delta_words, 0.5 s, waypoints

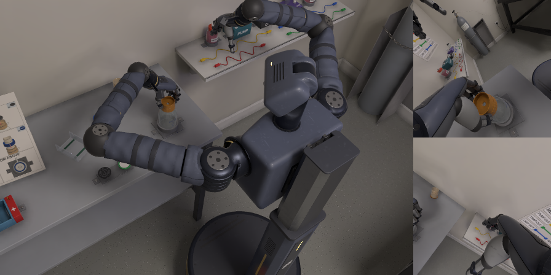R 134 932 1188, 0 100 0, -58 0 82, 96, tips 15 -12 123, 21 106 124, 4 106 125, -13 107 122, -28 104 102. L -60 1122 1041, 0 100 1, -80 0 -60, 46, tips 16 -19 124, 22 -80 126, 4 -79 125, -12 -74 122, -28 -76 109. Base. Camera 2063, 6 78 62, 100 -8 0

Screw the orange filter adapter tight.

R up 1 away 1 tipaway 0t500500500 L down 1 away 3 cw 64 close 15t500480496i499512498m500507499r500500500l500500500 B500500500
